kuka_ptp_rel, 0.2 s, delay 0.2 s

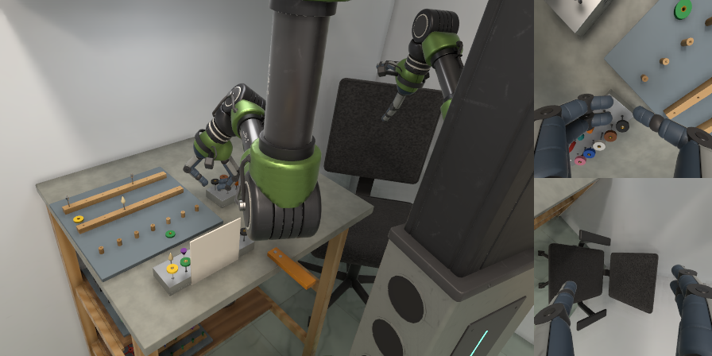R joints 15 -16 141 3 -115 4, 430 -311 260, 73 -19 -65, 61 -23 76, 126, tips 0 -75 146, 12 74 147, -12 74 147. L joints -16 -11 107 -38 -84 -106, 419 194 66, 0 -1 -100, 53 85 0, 24, tips 0 21 129, 12 -20 130, -12 -20 130. Torso joints 784. Base. Camera -324 471 629, 72 -42 -55, -45 -89 9

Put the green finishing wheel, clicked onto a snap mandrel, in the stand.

L: PTP_REL {A1 7.69, A2 -2.85, A3 1.67, A4 0.70, A5 3.13, A6 -2.12}
L: GRIP(26.2)
L: SET_index({index_x 0.0, index_y -1.1, index_z 0.2})
L: SET_middle({middle_x 0.0, middle_y -1.1, middle_z 0.5})
